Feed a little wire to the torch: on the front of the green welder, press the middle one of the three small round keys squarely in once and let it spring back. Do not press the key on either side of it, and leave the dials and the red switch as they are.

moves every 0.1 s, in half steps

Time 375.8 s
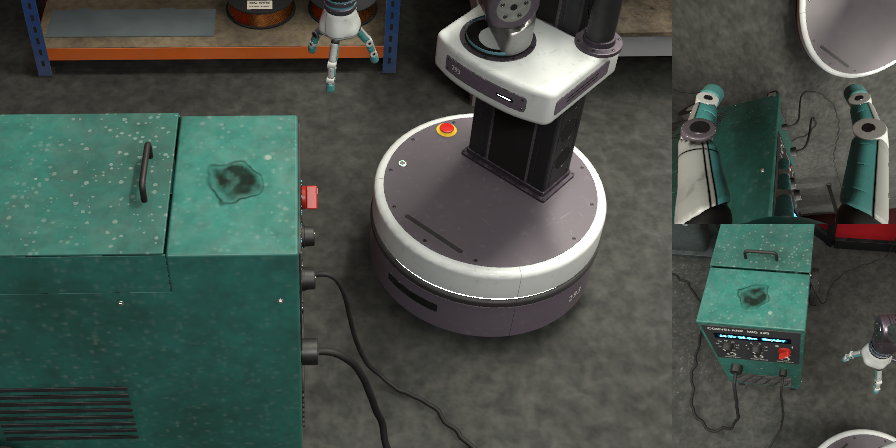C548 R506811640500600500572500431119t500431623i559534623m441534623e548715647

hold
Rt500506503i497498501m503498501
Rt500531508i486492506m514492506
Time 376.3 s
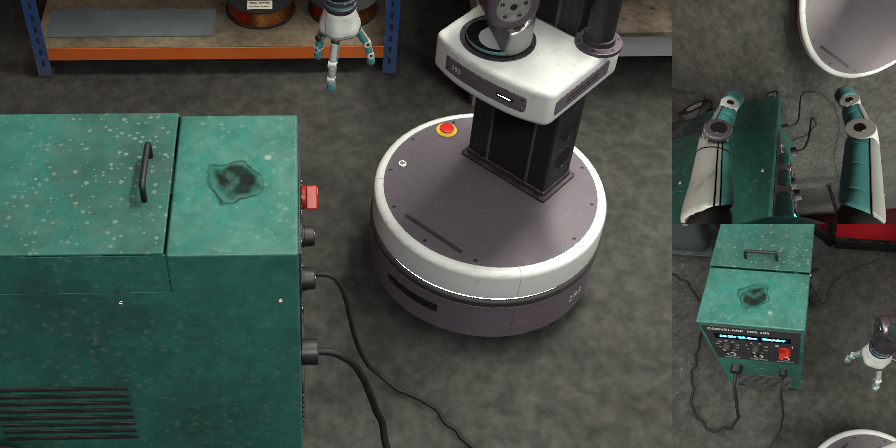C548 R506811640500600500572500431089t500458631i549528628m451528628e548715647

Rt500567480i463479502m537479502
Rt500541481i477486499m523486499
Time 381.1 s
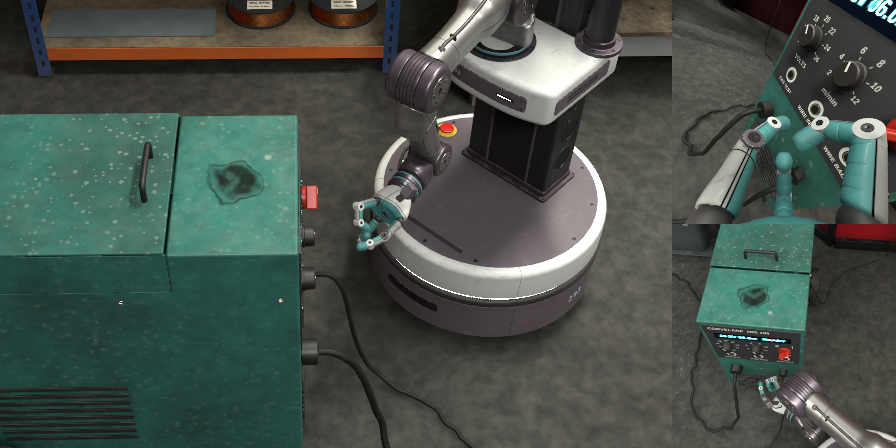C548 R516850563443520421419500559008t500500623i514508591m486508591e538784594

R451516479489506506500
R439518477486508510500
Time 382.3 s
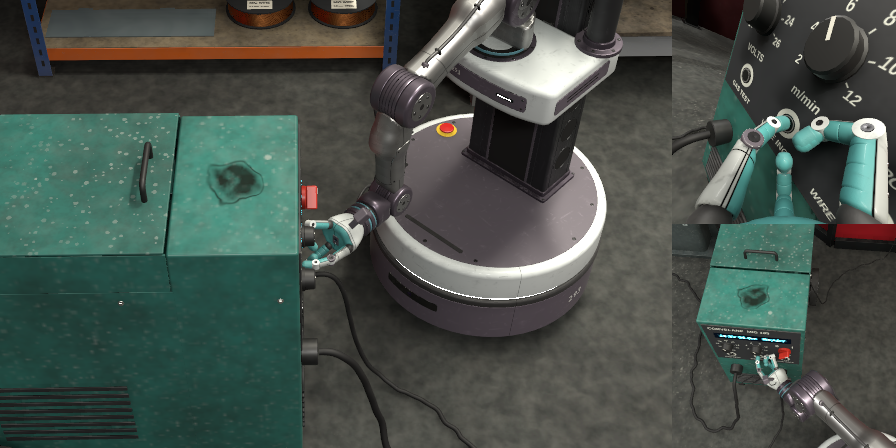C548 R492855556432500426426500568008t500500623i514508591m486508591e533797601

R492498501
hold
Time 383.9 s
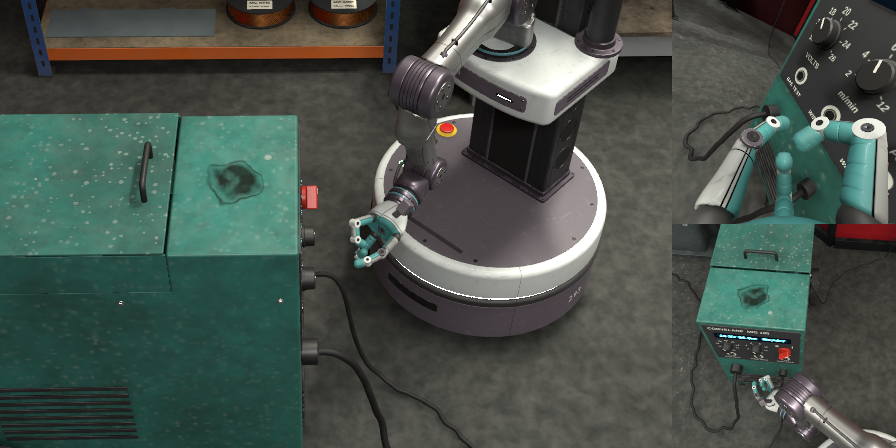C548 R514855557444521419418501557008t500500623i514508591m486508591e540786593

hold
Rt500497502i500500503m500500503
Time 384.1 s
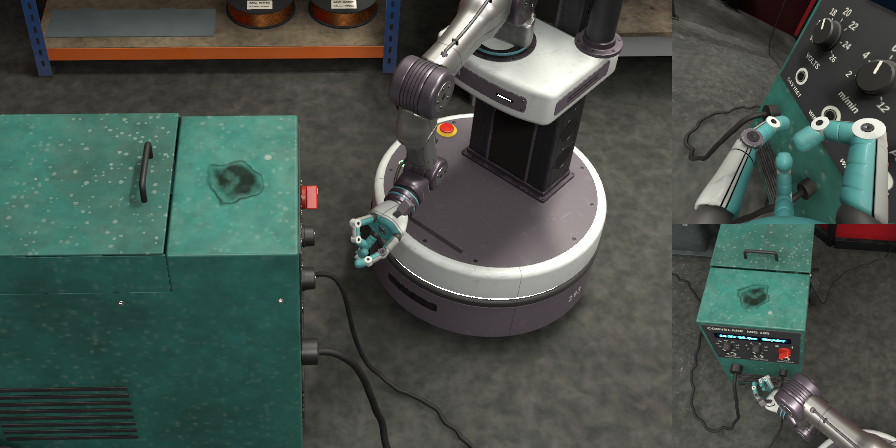C548 R514854557445521419418501557008t500500623i514508591m486508591e540786593

Rt500480507i507504518m493504518
Rt500457507i524514531m476514531
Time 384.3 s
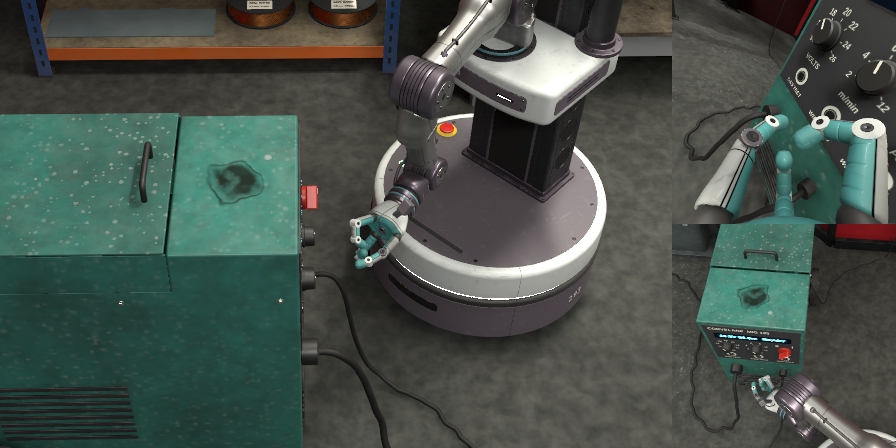C548 R514854557445521419418501557010t500498624i514508593m486508593e540786593

Rt500442500i536521529m464521529
Rt500455496i539522515m461522515
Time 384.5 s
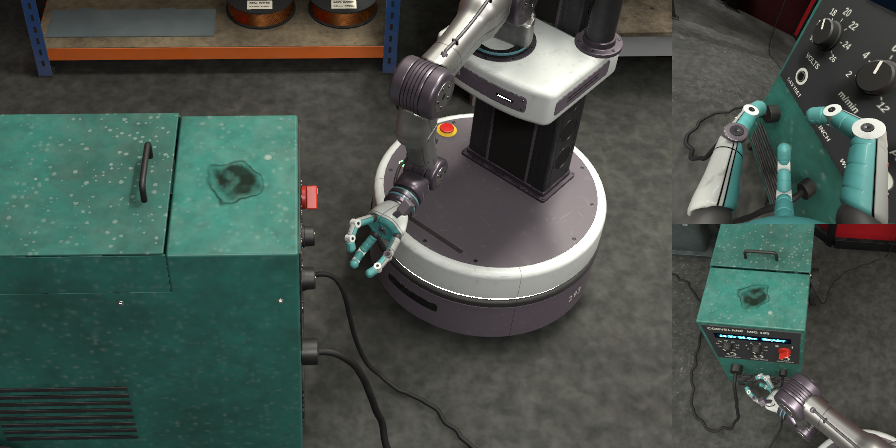C548 R514854557445521419418501557063t500462631i533519620m467519620e540786593

Rt500469492i526515503m474515503
Rt500486495
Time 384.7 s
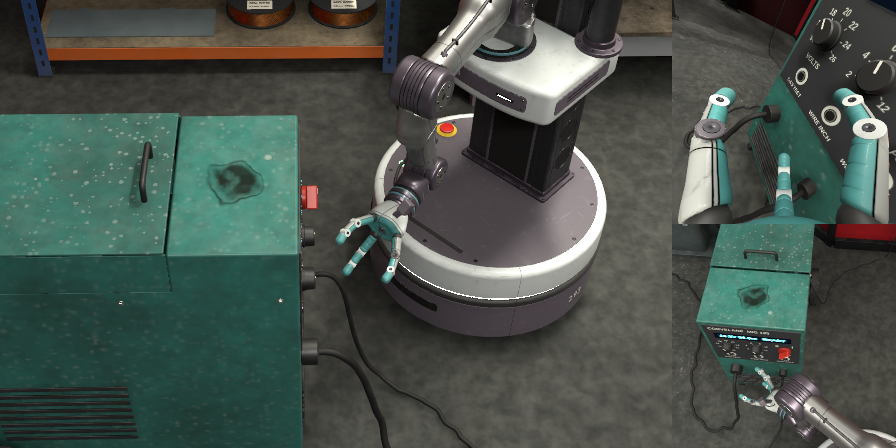C548 R514854557445521419418501557112t500438626i555532624m445532624e540786593

Ri505503499m495503499
hold
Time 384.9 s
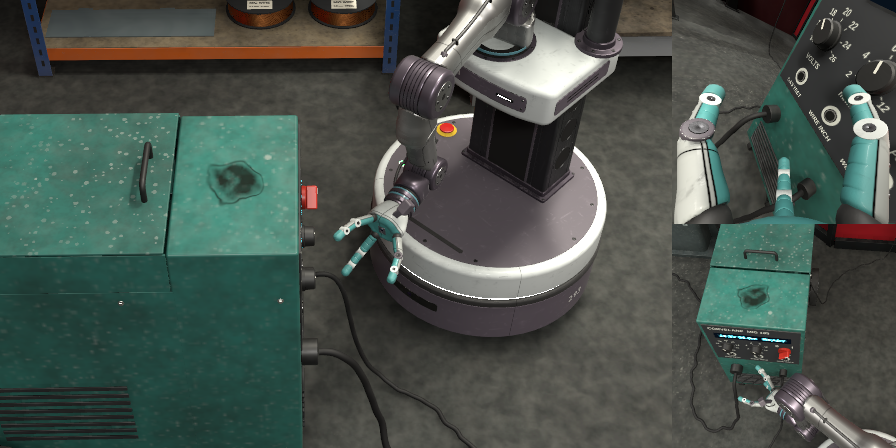C548 R514854557445521419418501557119t500432623i559534623m441534623e540786593

hold
hold
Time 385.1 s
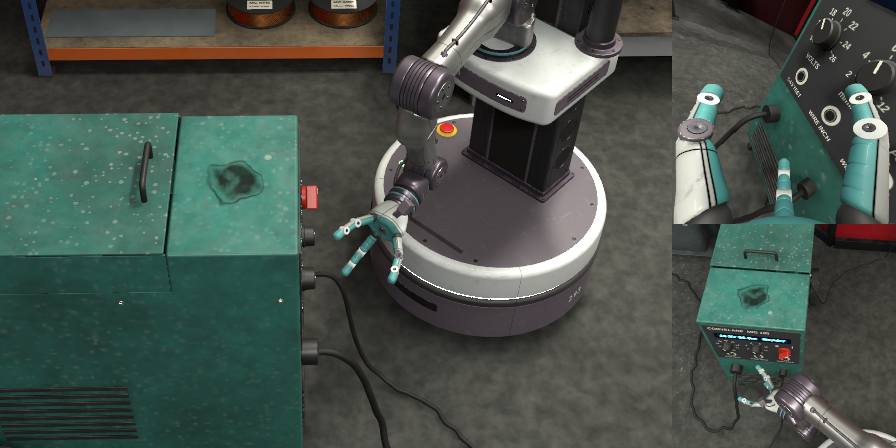C548 R514854557444521419418501557119t500431623i560535623m440535623e540786593

hold
hold
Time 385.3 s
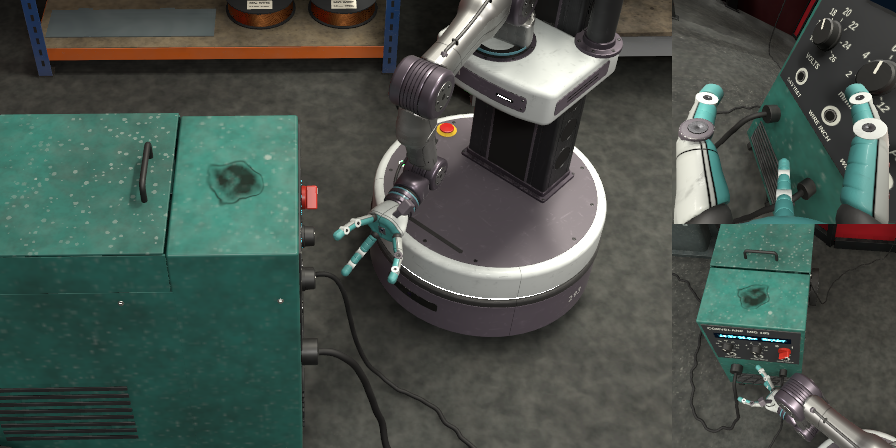C548 R514854557444521419418501557119t500431623i560535623m440535623e540786593

hold
hold
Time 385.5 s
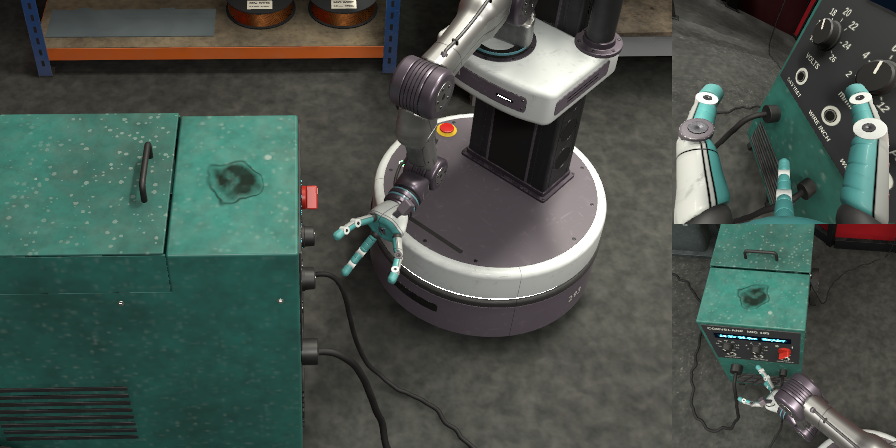C548 R514854557444521419418501557119t500431623i560535623m440535623e540786593

hold
hold
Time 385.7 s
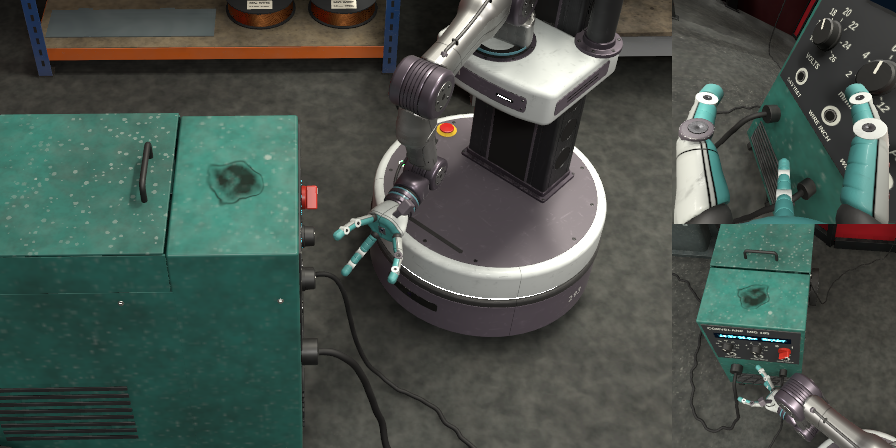C548 R514854557444521419418501557119t500431623i560535623m440535623e540786593

hold
hold
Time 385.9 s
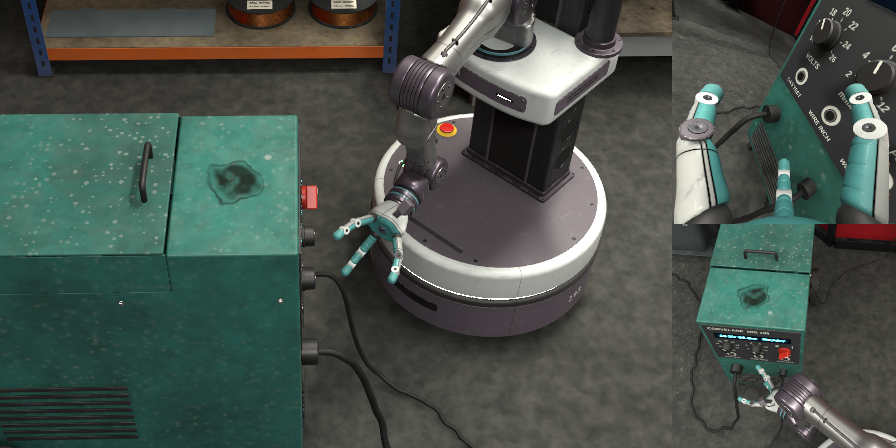C548 R514854557444521419418501557119t500431623i560535623m440535623e540786593

hold
hold
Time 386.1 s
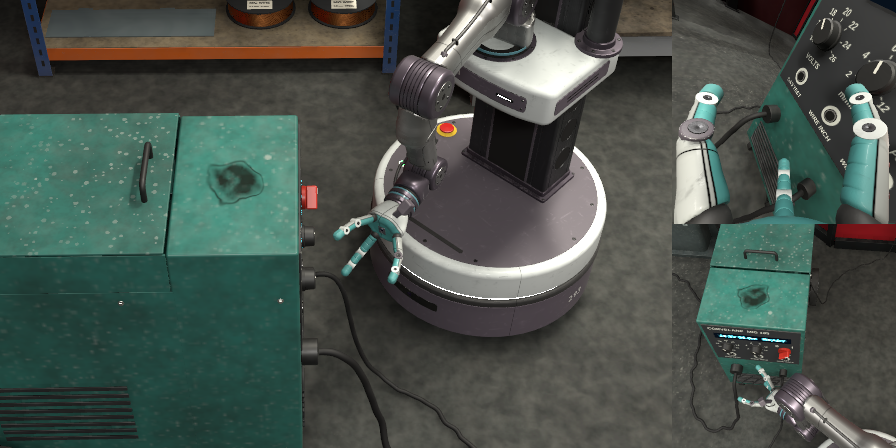C548 R514854557444521419418501557119t500431623i560535623m440535623e540786593

done
